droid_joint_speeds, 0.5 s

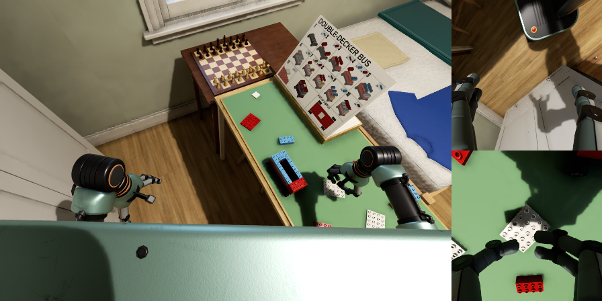R joints -10 35 95 34 -85 -33, 366 -420 69, 0 0 -100, 81 59 0, 18, tips 0 -18 130, 12 17 131, -12 17 130. L joints -25 12 141 11 -114 -11, 258 257 196, 0 0 -100, -93 36 0, 126, tips 0 75 145, 12 -74 147, -12 -74 147. Torso joints 835. Base. Camera 115 1 817, 46 1 -89, 2 -100 0

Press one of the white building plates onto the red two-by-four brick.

[0.06, -0.14, -0.28, -0.12, 0.18, -0.15, 0.85, 0.000, 0.000, 0.000, 0.000, 0.000, 0.000, 0.000, 0.000, 0.000, 0.00, 0.00, 0.00, 0.00, 0.00, 0.00, 0.00, 0.000, 0.000, 0.000, 0.000, 0.000, 0.000, 0.000, 0.000, 0.000, 0.000, 0.000, 0.000, 0.000]
